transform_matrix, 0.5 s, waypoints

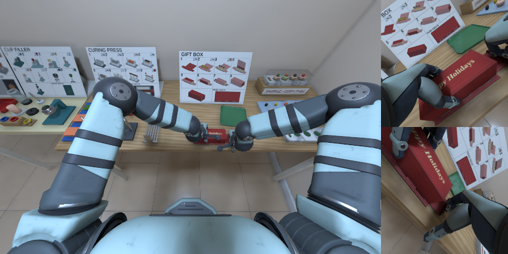R 449 -217 18, 0 -18 -98, 100 -5 0, 47, tips 13 -10 103, 17 35 54, 2 63 103, -9 32 49. L 484 -85 30, -2 -31 -95, -100 5 0, 58, tips 12 -5 104, 17 -75 105, 3 -76 105, -11 -76 103. Base. Head 0 54. Camera 127 -1 607, 58 0 -81, 0 -100 0
right matrix: 0.048 0.999 -0.005 0.449 0.983 -0.048 -0.177 -0.217 -0.177 0.004 -0.984 0.018; gripper: 0.047; thumb: 0.013 -0.010 0.103; index: 0.017 0.035 0.054; middle: 0.002 0.063 0.103; ring: -0.009 0.032 0.049
left matrix: -0.047 -0.999 -0.015 0.484 -0.951 0.049 -0.306 -0.085 0.307 0.000 -0.952 0.030; gripper: 0.058; thumb: 0.012 -0.005 0.104; index: 0.017 -0.075 0.105; middle: 0.003 -0.076 0.105; ring: -0.011 -0.076 0.103
base: 0.000 0.000 0.000
head: 0.000 0.949

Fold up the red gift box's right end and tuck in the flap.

right matrix: 0.043 0.999 -0.006 0.450 0.984 -0.044 -0.174 -0.210 -0.174 0.001 -0.985 0.014; gripper: 0.045; thumb: 0.013 -0.011 0.103; middle: 0.007 0.058 0.106; ring: -0.009 0.032 0.050
left matrix: -0.048 -0.999 -0.017 0.484 -0.950 0.051 -0.310 -0.088 0.310 0.001 -0.951 0.030; gripper: 0.043; thumb: 0.016 -0.048 0.093; index: 0.017 -0.048 0.101; middle: 0.003 -0.063 0.103; ring: -0.010 -0.070 0.103
